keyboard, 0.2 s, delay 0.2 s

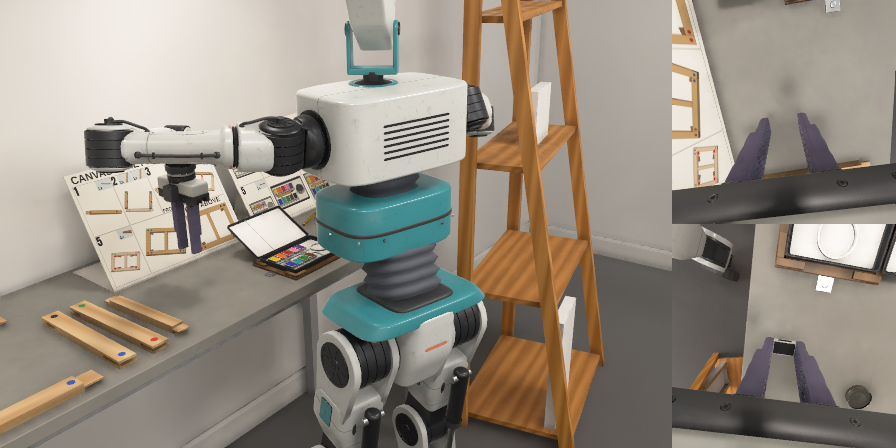R 61 688 1850, 0 100 0, -78 0 63, 29. L -370 637 1568, 0 100 0, 76 0 -65, 38. Base. Camera 745, -1 35 93, 100 4 0

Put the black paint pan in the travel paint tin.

R> a33 r5 s32 x5
